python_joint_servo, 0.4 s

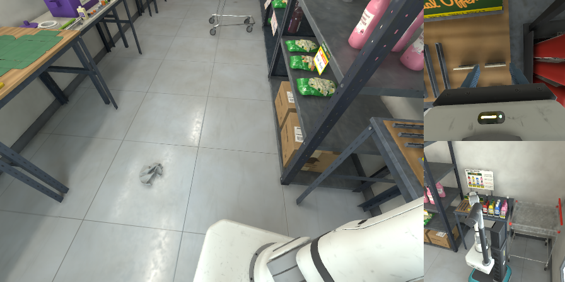R joints 52 21 97 -13 45 37, 392 -489 963, 5 -33 -94, -99 -16 0, 67. Torso joints 389. Base. Camera -5 170 1413, 59 16 -79, 27 -96 0
arm.servo_j([0.913, 0.373, 1.699, -0.235, 0.779, 0.642])
arm.gripper.move(0.067)
torso.move(0.389)
base.move(0.000, 0.000, 0.000)

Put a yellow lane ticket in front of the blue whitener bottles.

arm.servo_j([0.914, 0.381, 1.714, -0.241, 0.753, 0.648])
